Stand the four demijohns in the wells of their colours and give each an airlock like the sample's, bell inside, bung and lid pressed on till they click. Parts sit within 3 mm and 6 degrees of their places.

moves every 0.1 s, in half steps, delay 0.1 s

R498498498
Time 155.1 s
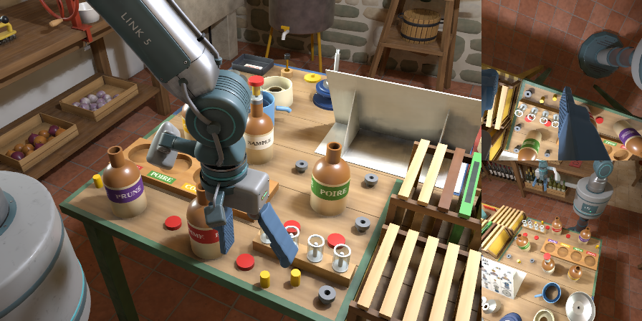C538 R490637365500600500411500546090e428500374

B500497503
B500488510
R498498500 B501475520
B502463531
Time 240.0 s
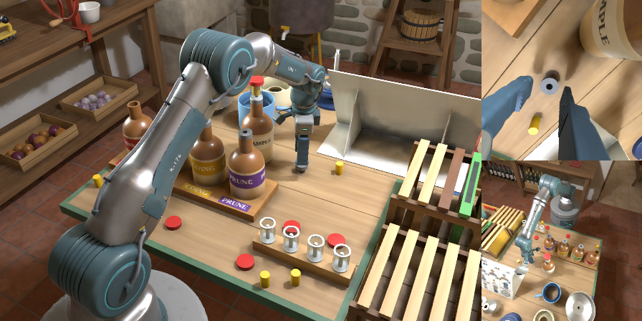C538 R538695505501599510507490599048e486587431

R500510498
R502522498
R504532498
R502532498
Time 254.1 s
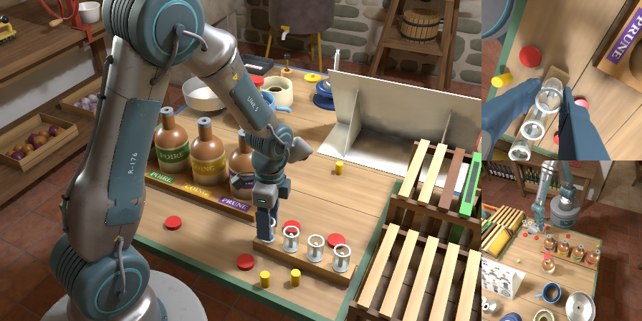C538 R511693432500600500533500594034e468553394

R498452500
R498458498
R498468498
R500482500
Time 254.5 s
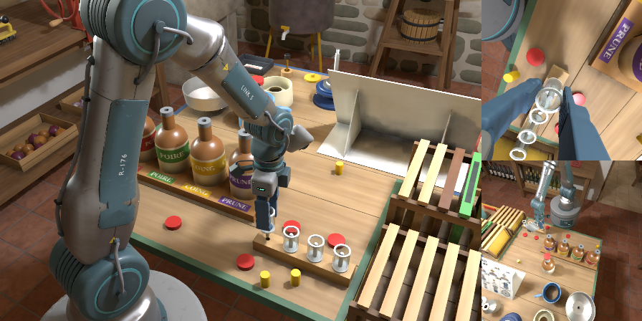C538 R510685432501600500533500594034e463550390

hold
hold
hold
R494480501502498500500
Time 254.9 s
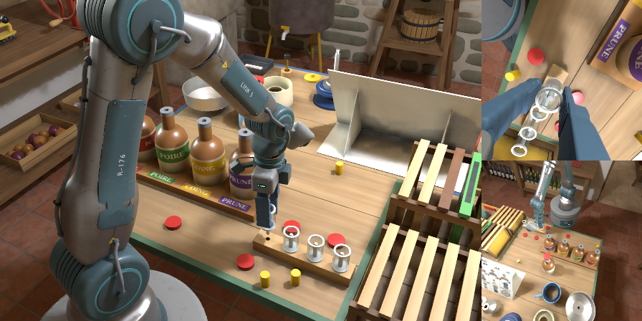C538 R511684432500600499533500594034e462549389

R487460507
R466444522500498500500
R448436538
R433438551500496502500
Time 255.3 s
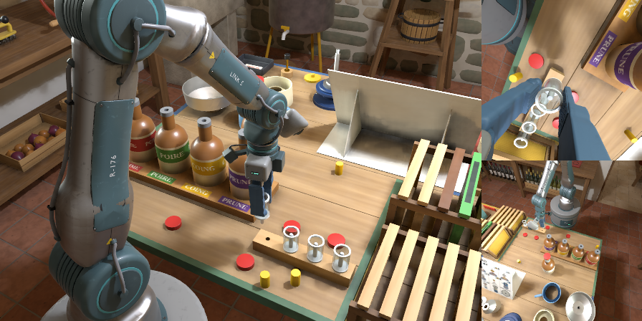C538 R506675435501600500532500595034e457547385

R426446558
R422454561500496502500
R422458563500496502500
R423458567502496502500
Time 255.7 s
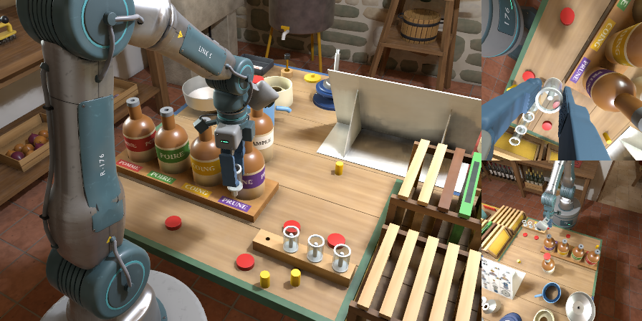C538 R490664448501600499530501596034e448545383

R425458570502496502500
R429460574502496502500
R434460578500496502500
R438460581500496502500
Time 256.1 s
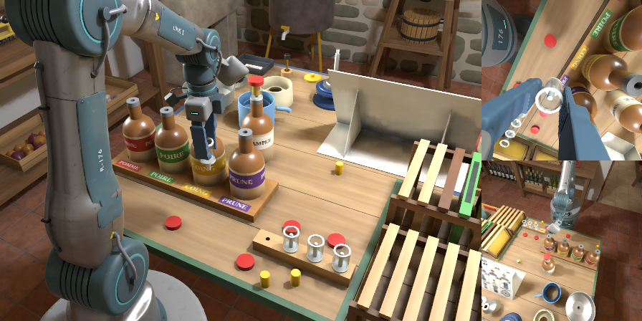C538 R475655464501600500527500596034e444545385

R443460585502496502500
R447460588502496502500
R451460590502496502500
R455462591502496502500
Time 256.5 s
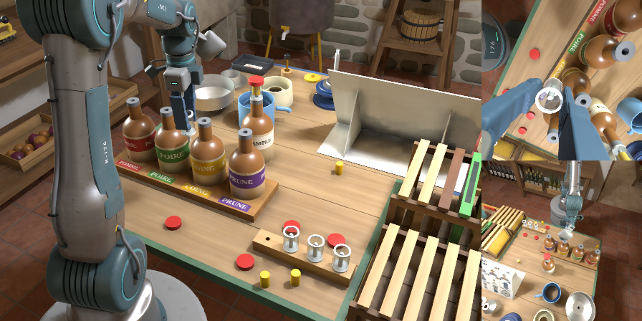C538 R463647482501600500524500597034e442548394

R459462591502496502500
R461464591
R463470584500498500500
R471484565500496500500
